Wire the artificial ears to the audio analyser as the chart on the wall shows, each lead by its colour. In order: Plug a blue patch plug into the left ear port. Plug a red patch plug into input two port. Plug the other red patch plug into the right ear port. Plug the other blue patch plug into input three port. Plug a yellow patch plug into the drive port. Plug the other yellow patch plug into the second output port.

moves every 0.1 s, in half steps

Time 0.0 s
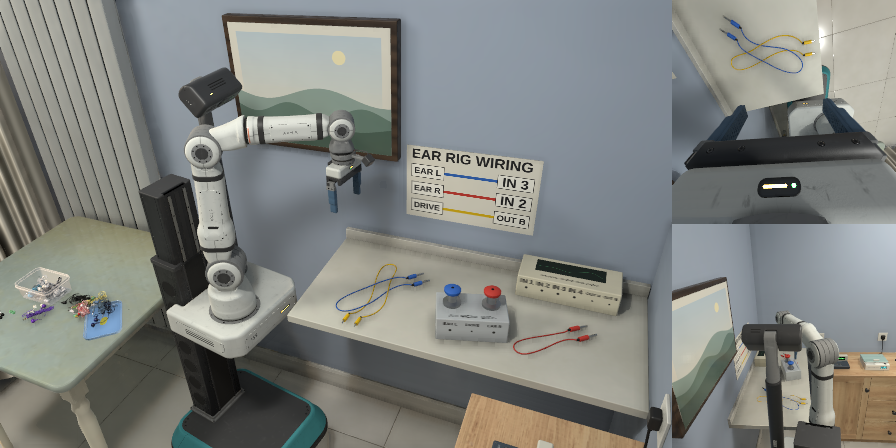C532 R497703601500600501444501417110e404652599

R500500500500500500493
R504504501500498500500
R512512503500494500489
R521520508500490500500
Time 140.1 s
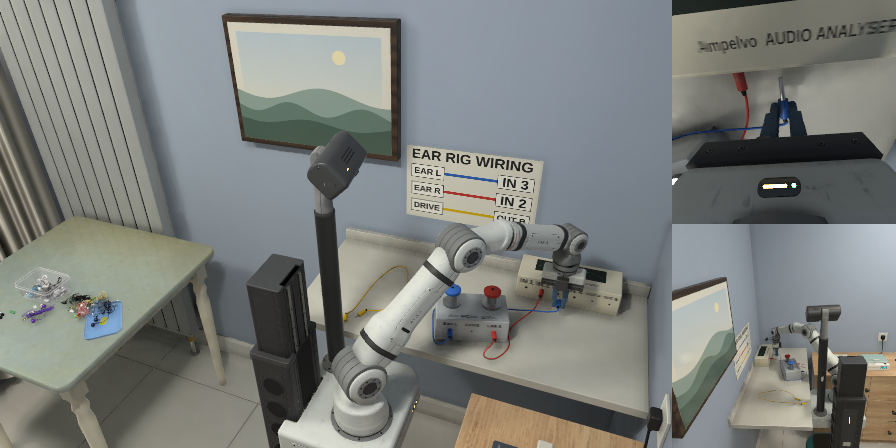C532 R647780566500600500591500458013e565698529

R472460489
R467452491
R456446501
R449446513
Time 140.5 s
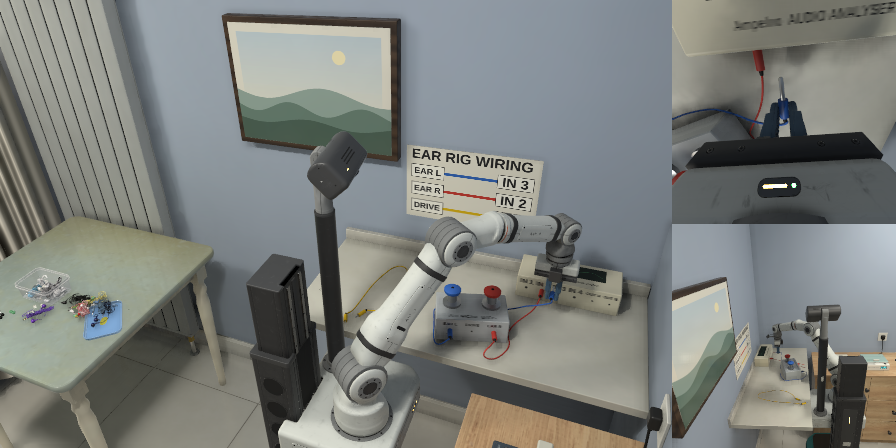C532 R639769565499600500591500458013e558691526

R443448522
R442450524
R441452528
R440452530
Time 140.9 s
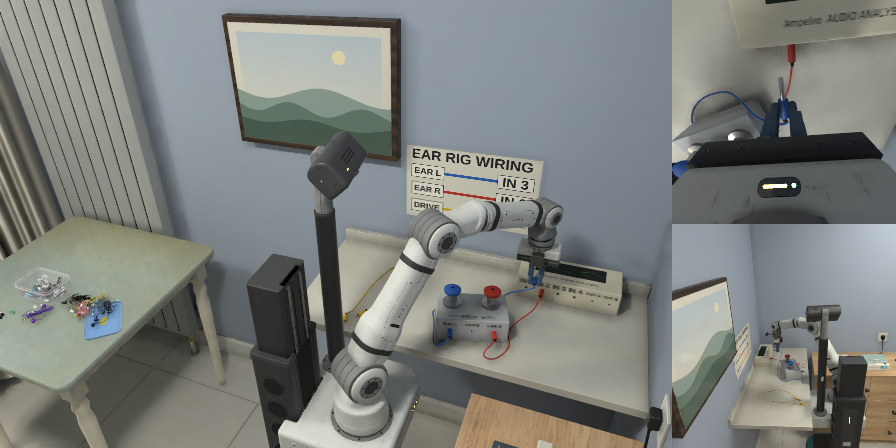C532 R627759570500600500591500458013e548684526

R440450532
R441448528
R442446524504500501500
R441444520506502500500
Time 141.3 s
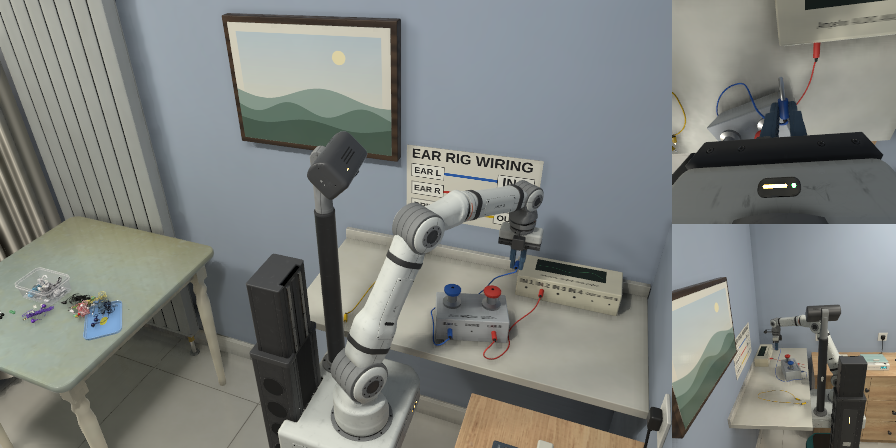C532 R615748576500600501590501457013e538679524

R440444515507502498500
R441446511505502497500
R442446508505502497500
R443446506507502498500
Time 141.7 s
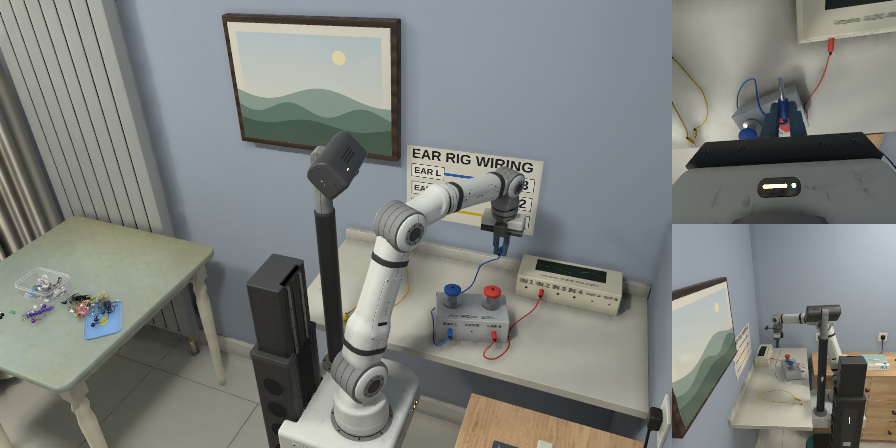C532 R603737578502600505590500456013e527674520

R443444506507500498500
R443442504507502498500
R446440502505502497500
R446438500507502498500
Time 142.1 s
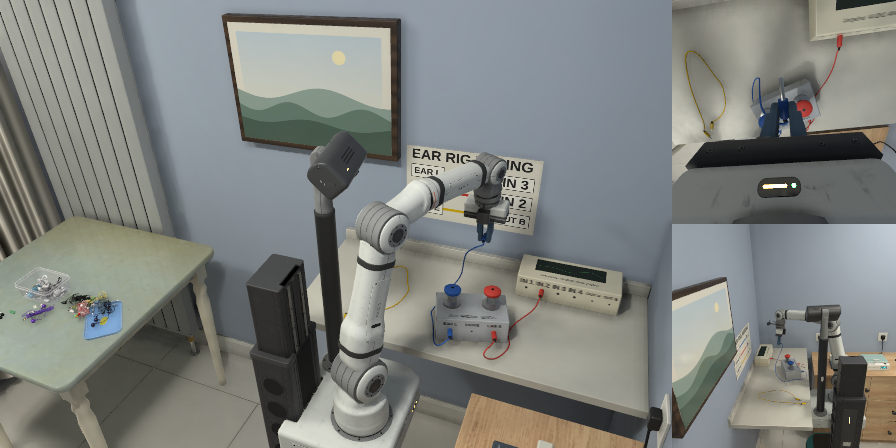C532 R591725578505599510589500455013e517671514

R448436501507502498500
R452434500509502496500
R456430501512502495500
R459430500514502493500
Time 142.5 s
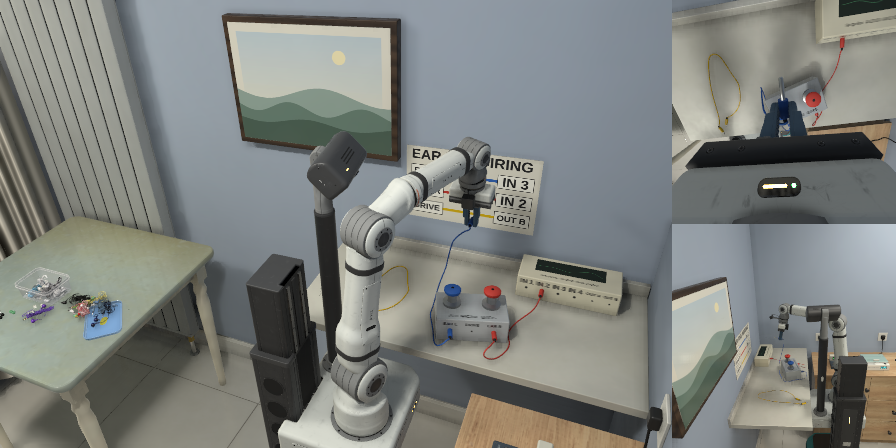C532 R582713578507598516589501454013e509669508

R465434499514502493500
R471442499512502495500
R479452501509502496500
R483460502507502496500
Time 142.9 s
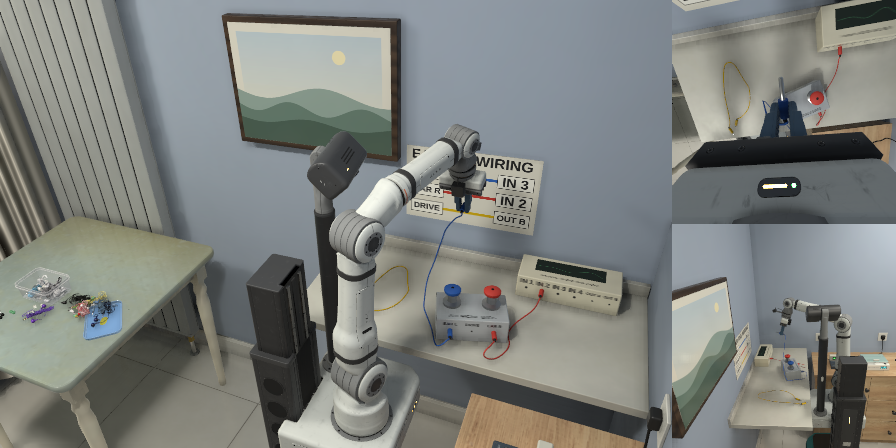C532 R576700578512596524588501452013e503668503

R488470499505502495500
R492478498505502497500
R496488499
hold
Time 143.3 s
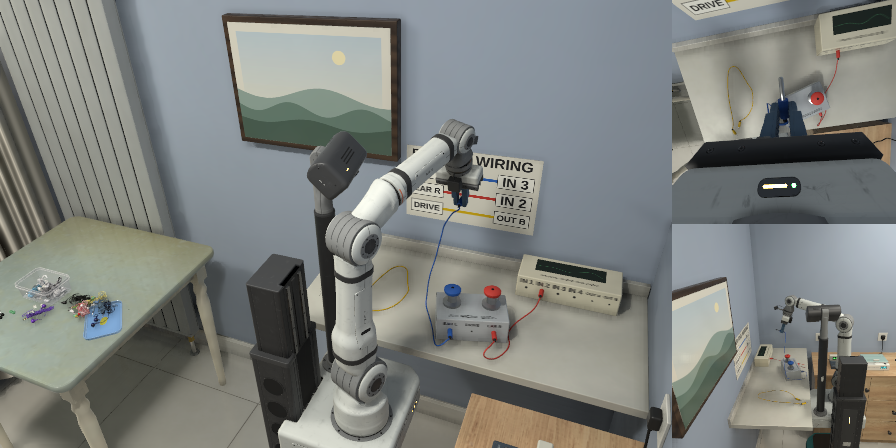C532 R574695578514595527587501451013e501668501

hold
hold
hold
R501494498
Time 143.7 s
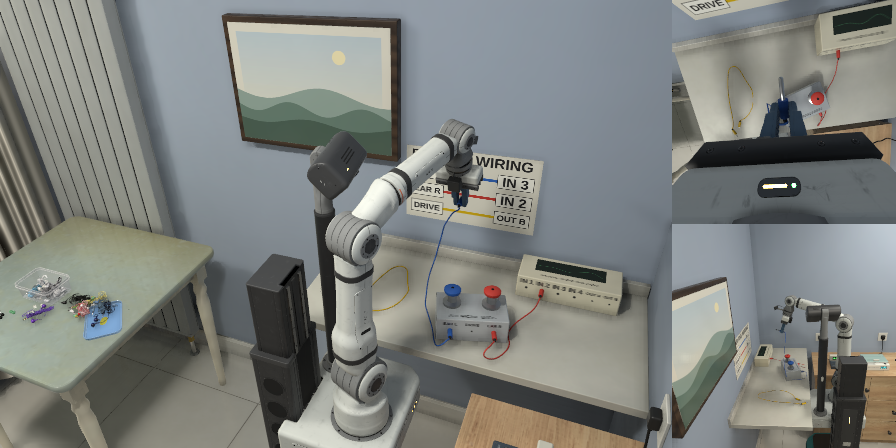C532 R574695578514595527587501451013e501668501

R501488496
R500480492502500499500
R499476489
R497468487502500499500
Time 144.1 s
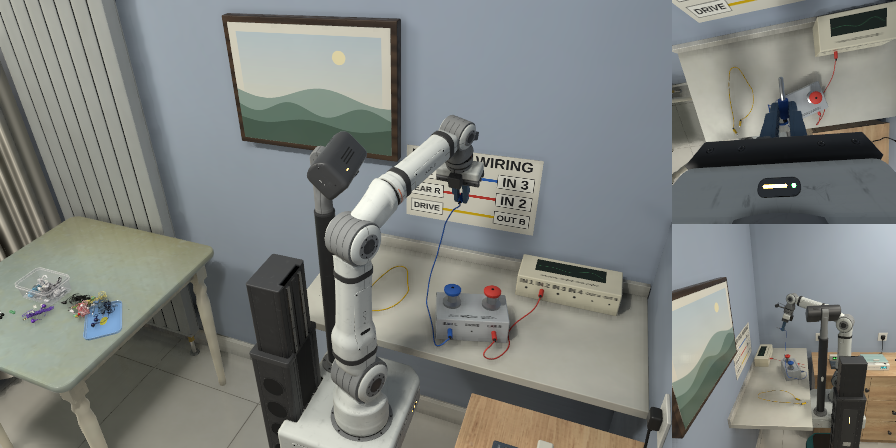C532 R574691576515595528587501451013e500668501

R498464485502500499500
R501456480503500497500
R503452474505500497500
R505450472
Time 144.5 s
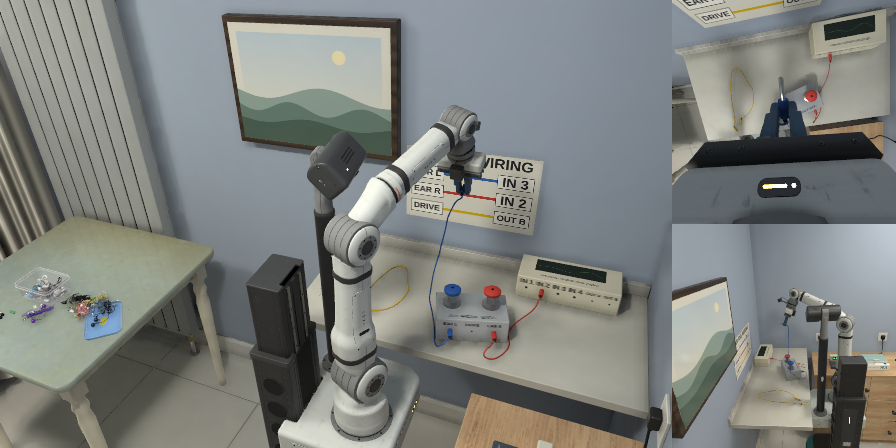C532 R574682572516594531587501451013e500668500

R507452473505498497500
R509454473
R510456470503500497500
R516458471505500497500
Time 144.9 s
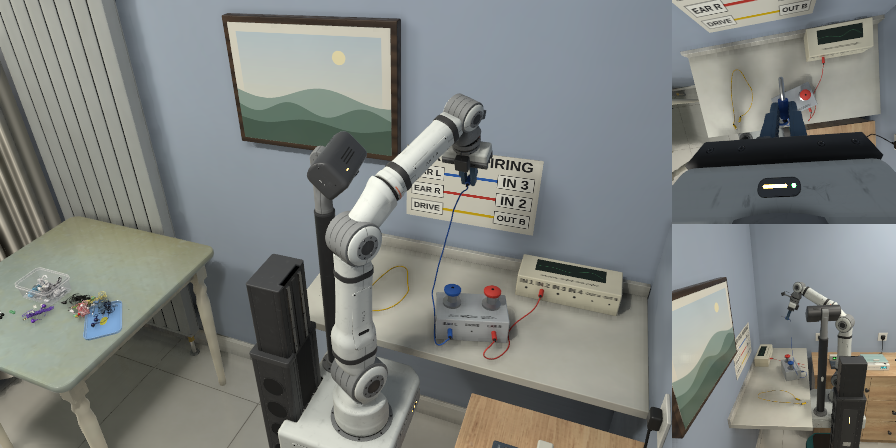C532 R576672566518592534588500452013e501668501

R520462470
R522468471502500499500
R521474475502500499500
R516478477502502499500
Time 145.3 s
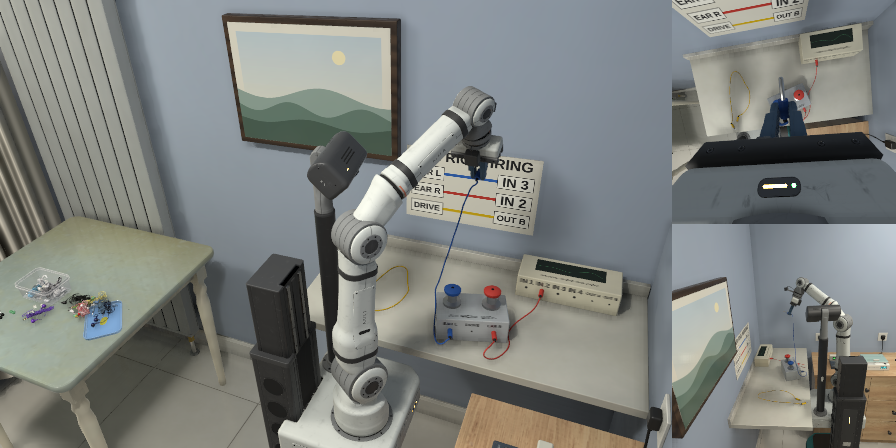C532 R581666560519591536588501452013e504668502

R513482481502502499500
R512486487
R509488490501500498500
hold
